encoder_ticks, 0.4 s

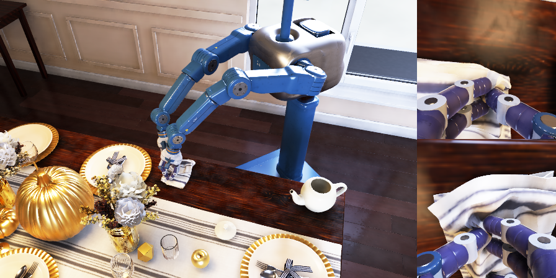R joints 96 -18 40 26 -54 -135, 659 37 26, -3 34 -94, -74 62 25, 0, tips 0 -7 146, 12 5 148, -12 5 148. L joints 105 -13 56 4 -34 148, 710 101 34, 23 -3 -97, 72 -66 20, 0, tips 0 7 146, 12 -3 148, -12 -4 146. Torso joints 704. Camera 1003 1125 1220, -32 -66 -68, -89 46 -2
3144,1841,2499,2346,1437,508,0,0,-7,146,12,5,148,-12,5,148,3247,1903,2689,2091,1659,3733,0,0,7,146,12,-3,148,-12,-4,146,704

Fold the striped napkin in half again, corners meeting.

3150,1840,2510,2350,1441,506,17,0,-20,146,12,19,147,-12,19,147,3245,1903,2687,2090,1658,3734,16,0,20,145,12,-18,147,-12,-19,146,704
